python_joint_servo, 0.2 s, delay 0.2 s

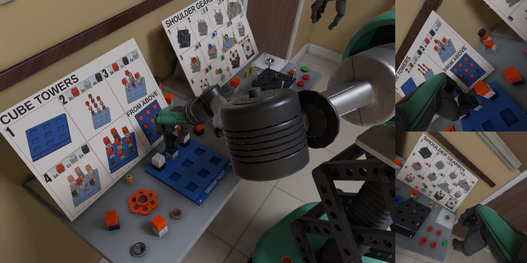R joints 92 74 -89 137 -126 65 -121, 431 -172 1034, 9 2 -100, 97 22 10, 40, tips 15 19 124, 21 74 125, 4 74 125, -12 75 122, -27 77 109. L joints 26 98 -56 125 20 -50 84, 398 444 884, 6 21 -98, -94 -31 -12, 11, tips 15 -27 124, 16 -62 125, 7 -45 63, -10 -43 56, -22 -42 51. Torso joints 301. Camera -134 738 1519, 57 -41 -71, -58 -82 1
right.servo_j([1.602, 1.284, -1.549, 2.389, -2.206, 1.127, -2.120])
right.gripper.move(0.040)
right.move_thumb(0.015, 0.019, 0.124)
right.move_index(0.021, 0.074, 0.125)
right.move_middle(0.004, 0.074, 0.125)
right.move_ring(-0.012, 0.075, 0.122)
right.move_little(-0.027, 0.077, 0.109)
left.servo_j([0.449, 1.712, -0.981, 2.180, 0.341, -0.874, 1.467])
left.gripper.move(0.011)
left.move_thumb(0.015, -0.027, 0.124)
left.move_index(0.016, -0.062, 0.125)
left.move_middle(0.007, -0.045, 0.063)
left.move_ring(-0.010, -0.043, 0.056)
left.move_little(-0.022, -0.042, 0.051)
torso.move(0.301)

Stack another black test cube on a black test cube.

right.servo_j([1.602, 1.283, -1.549, 2.388, -2.206, 1.127, -2.120])
right.move_index(0.021, 0.075, 0.125)
left.servo_j([0.441, 1.688, -0.984, 2.156, 0.334, -0.870, 1.461])
left.gripper.move(0.000)
left.move_thumb(0.016, -0.042, 0.120)
left.move_index(0.018, -0.048, 0.121)
left.move_ring(-0.011, -0.043, 0.056)
left.move_little(-0.022, -0.042, 0.050)
